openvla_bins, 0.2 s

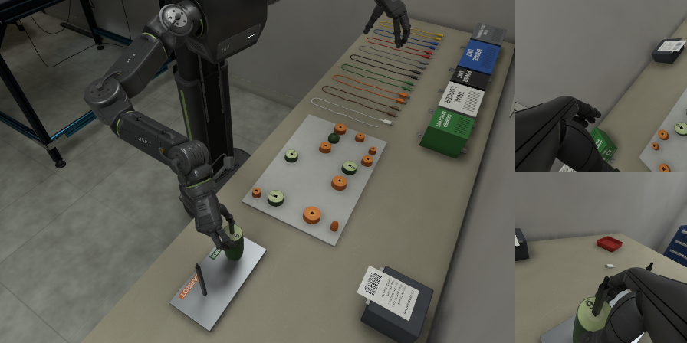R -62 144 819, 46 60 65, -3 74 -67, 43, tips 13 10 104, 20 66 105, 5 65 105, -8 36 47, -18 35 43. L 328 -353 929, 0 66 75, -71 -52 47, 81, tips 13 10 103, 18 -89 104, 3 -90 105, -11 -90 102, -24 -88 86. Base. Camera 828, 0 -67 -75

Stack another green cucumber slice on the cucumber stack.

128 128 128 128 128 128 91 127 120 129 128 132 129 128 132 129 128 128 128 128 128 128 128 128 128 128 128 128 255 128 128 128 128 128 128 128 128 128 128 128 128 128 128 128 128 128 128
